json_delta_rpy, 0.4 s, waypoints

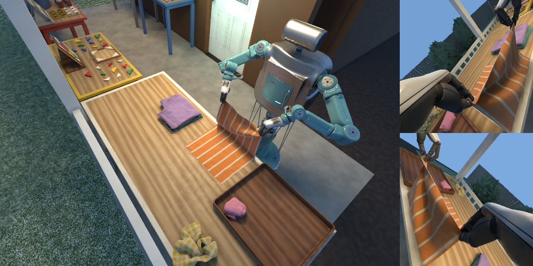R 454 -164 1048, 15 9 -98, 85 50 18, 0, tips 14 41 124, 21 47 125, 5 43 122. L 452 181 1051, 17 -9 -98, -87 46 -19, 0, tips 11 -45 123, 21 -51 126, 5 -56 124. Base. Camera 1242 539 1970, -41 -48 -77, -79 61 4

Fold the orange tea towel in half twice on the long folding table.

{"right": {"position": {"x": 15.6, "y": 0.1, "z": 7.1}, "rotation": {"roll": 0.4, "pitch": -0.9, "yaw": -3.3}, "thumb": {"thumb_x": 4.1, "thumb_y": 25.7, "thumb_z": -11.9}, "index": {"index_x": -2.0, "index_y": -16.2, "index_z": -8.4}, "middle": {"middle_x": -0.1, "middle_y": -2.2, "middle_z": -1.6}}, "left": {"position": {"x": 15.5, "y": 0.4, "z": 6.0}, "rotation": {"roll": -0.1, "pitch": -0.5, "yaw": 3.7}, "thumb": {"thumb_x": 7.5, "thumb_y": -21.6, "thumb_z": -9.9}, "index": {"index_x": -1.7, "index_y": 17.6, "index_z": -8.0}, "middle": {"middle_x": 0.2, "middle_y": 6.1, "middle_z": -3.0}}, "base": {"forward": 0.8, "left": 0.0, "turn_left": 0.0}}
